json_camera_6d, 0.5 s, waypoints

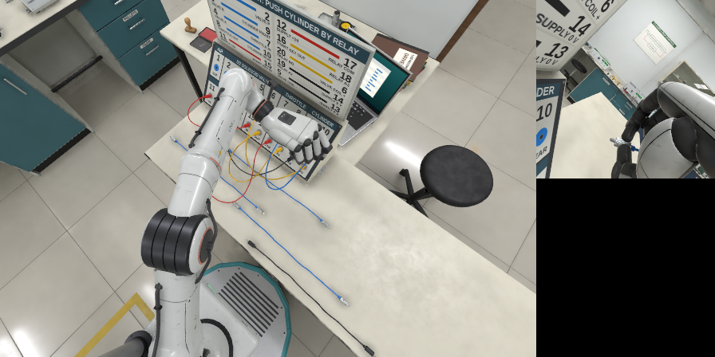R 133 -56 725, 39 67 63, 75 17 -64, 0, tips 26 53 154, 27 80 157, 9 64 89, -14 61 79, -31 59 72. Base. Camera 892, -5 -35 -93
{"arm": {"position": [0.133, -0.056, 0.725], "rotation": [0.538, -0.724, 0.432, 0.748, 0.173, -0.641], "gripper": 0.000, "thumb": [0.026, 0.053, 0.154], "index": [0.027, 0.080, 0.157], "middle": [0.009, 0.064, 0.089], "ring": [-0.014, 0.061, 0.079], "little": [-0.031, 0.059, 0.072]}, "base": [0.000, 0.000, 0.000]}

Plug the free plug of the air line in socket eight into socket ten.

{"arm": {"position": [0.146, -0.095, 0.779], "rotation": [0.411, -0.754, 0.512, 0.790, 0.013, -0.614], "gripper": 0.000, "thumb": [0.028, 0.067, 0.147], "index": [0.028, 0.065, 0.149], "middle": [0.009, 0.064, 0.089], "ring": [-0.015, 0.061, 0.079], "little": [-0.031, 0.059, 0.072]}, "base": [0.000, 0.000, 0.000]}
